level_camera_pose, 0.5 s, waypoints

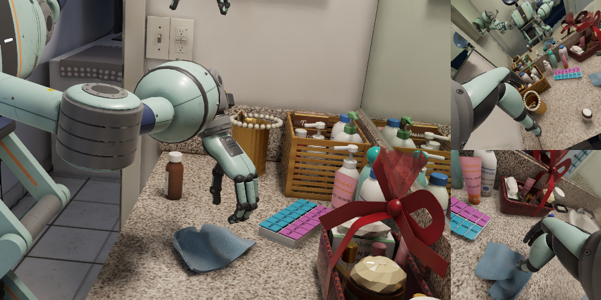R 40 405 872, -11 99 10, 75 15 -65, 44, tips 15 17 124, 21 76 125, 4 77 125, -12 77 122. L -55 86 1268, 0 100 0, -100 0 6, 96, tips 15 12 123, 21 -106 124, 4 -106 125, -13 -107 122. Camera 514, 3 32 95, 100 -8 0
R510601468489599510575515435044t500500500i500500500m500500500r500500500 L486521567500600500400500506096t500500500i500500500m500500500r500500500

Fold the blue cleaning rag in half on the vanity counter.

R510621467488599510573516434044t500501500m500499500
